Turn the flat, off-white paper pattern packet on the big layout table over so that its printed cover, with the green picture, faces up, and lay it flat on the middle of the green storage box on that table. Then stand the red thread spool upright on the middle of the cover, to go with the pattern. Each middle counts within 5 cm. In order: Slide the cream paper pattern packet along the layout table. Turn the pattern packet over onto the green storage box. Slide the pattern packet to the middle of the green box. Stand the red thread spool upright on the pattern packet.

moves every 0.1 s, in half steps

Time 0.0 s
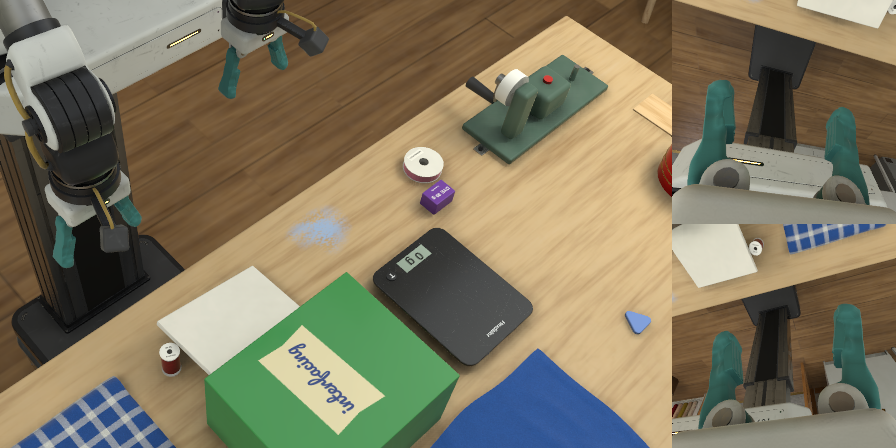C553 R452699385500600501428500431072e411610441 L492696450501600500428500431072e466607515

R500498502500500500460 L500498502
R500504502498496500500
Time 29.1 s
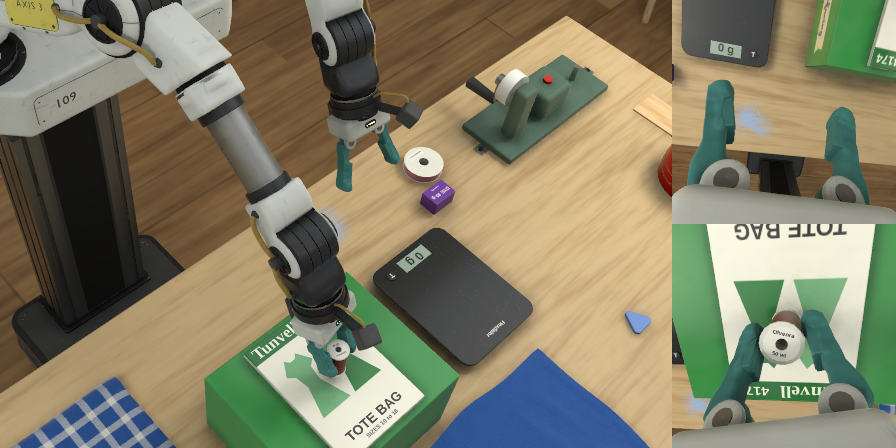C553 R523743375528594481444500417027e458653430 L533725437527591467423500436072e488617493

R496512501
R498510502
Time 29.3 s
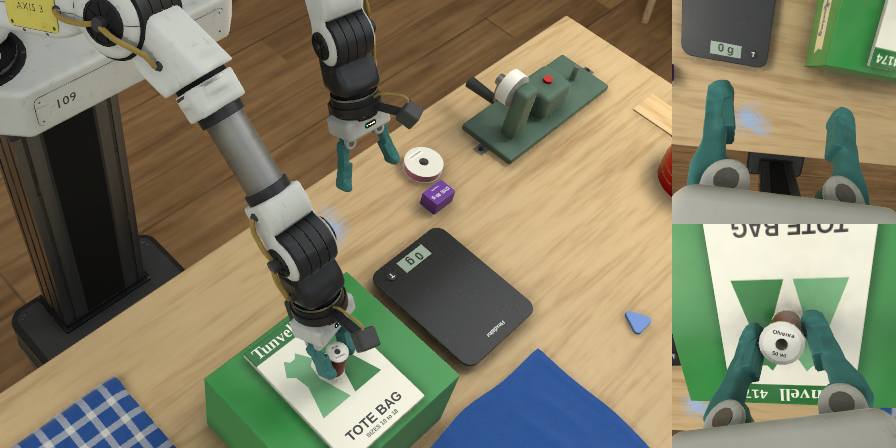C553 R523745375528594481444500417027e458654430 L533725437527591467423500436072e488617493

R498508502
hold
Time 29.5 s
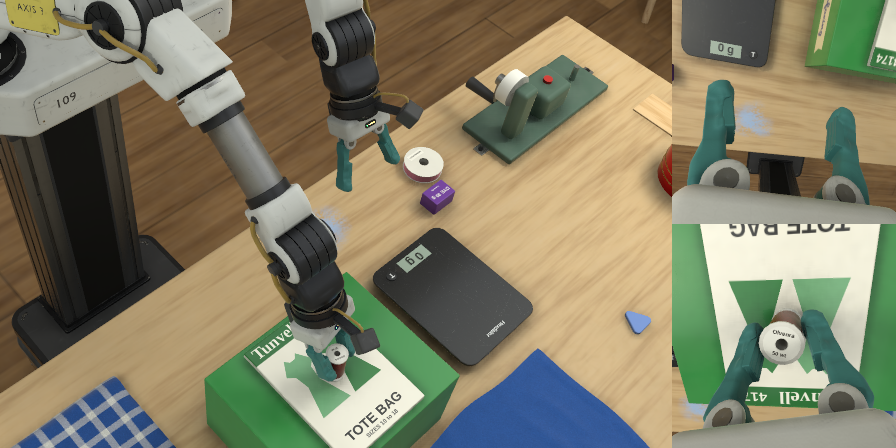C553 R523745375528594481444500417027e458655430 L533725437527591467423500436072e488617493

hold
hold
R498498500500500500540
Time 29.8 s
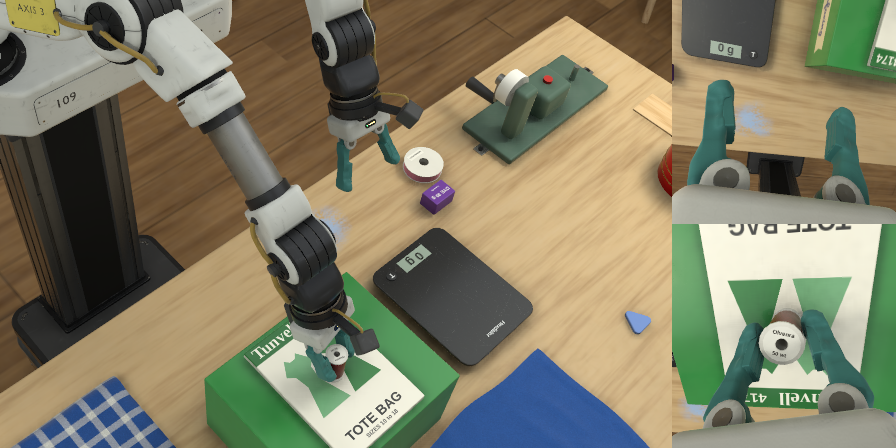C553 R523746375528594481444500417027e458655430 L533725437527591467423500436072e488617493

R498498500500500500540
R498498502500500500540
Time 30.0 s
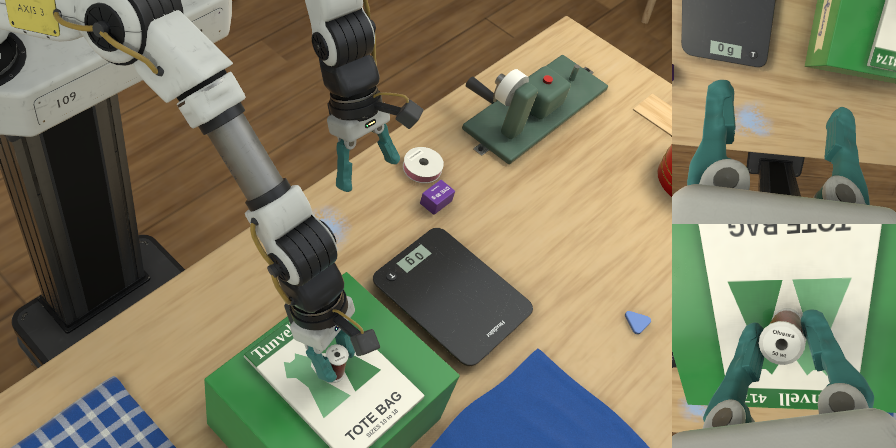C553 R523746375528594481444500417030e458655429 L533725437527591467423500436072e488617493

R498498502500500500540
R498498502500500500521
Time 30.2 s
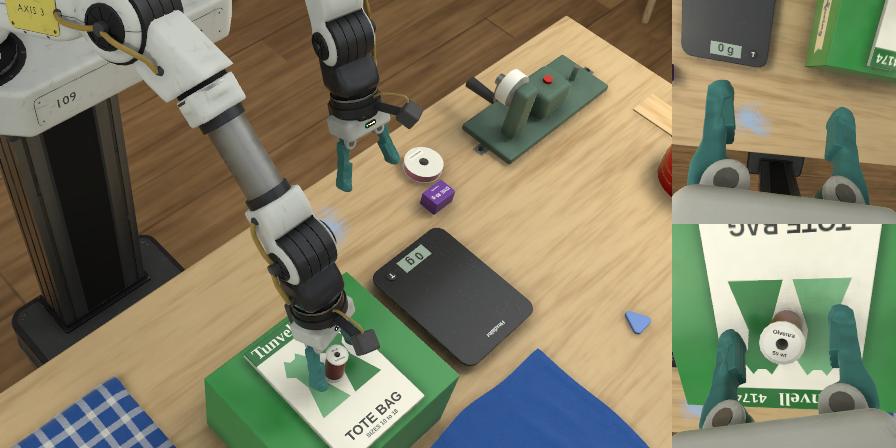C553 R523746375528594481444500417070e458655429 L533725437527591467423500436072e488617493

hold
R496496501
